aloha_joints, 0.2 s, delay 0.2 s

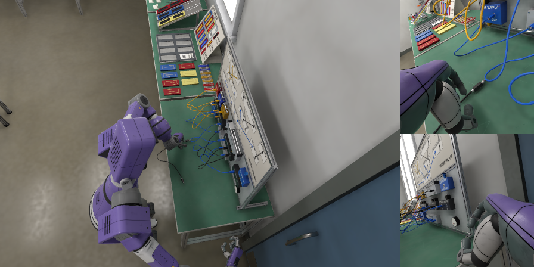R joints 59 46 -80 37 1 76 102, 475 -264 120, -10 86 -50, 80 37 47, 12, tips 18 28 106, 18 66 108, 6 43 74, -10 40 66. L joints 51 73 -87 118 16 -79 149, 336 385 38, 24 -6 -97, -25 -97 0, 11, tips 18 -29 106, 17 -65 108, 6 -43 74, -10 -40 66. Torso joints 525. Base. Camera 167 -446 1576, 17 50 -85, 98 -19 8
[0.888, 1.268, -1.524, 2.051, 0.277, -1.385, 2.608, 0.11, 0.018, -0.029, 0.106, 0.017, -0.065, 0.108, 0.006, -0.043, 0.074, -0.010, -0.040, 0.066, 1.025, 0.810, -1.389, 0.650, 0.017, 1.331, 1.788, 0.12, 0.018, 0.028, 0.106, 0.018, 0.066, 0.108, 0.006, 0.043, 0.074, -0.010, 0.040, 0.066, 0.525, 0.000, 0.000, 0.000]

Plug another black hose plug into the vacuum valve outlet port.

[0.945, 1.154, -1.503, 1.820, 0.433, -1.426, 2.677, 0.11, 0.017, -0.028, 0.106, 0.018, -0.064, 0.108, 0.006, -0.043, 0.074, -0.010, -0.040, 0.065, 1.023, 0.806, -1.390, 0.641, 0.017, 1.335, 1.788, 0.12, 0.018, 0.028, 0.106, 0.018, 0.066, 0.108, 0.006, 0.043, 0.073, -0.010, 0.040, 0.066, 0.526, 0.000, 0.000, 0.000]
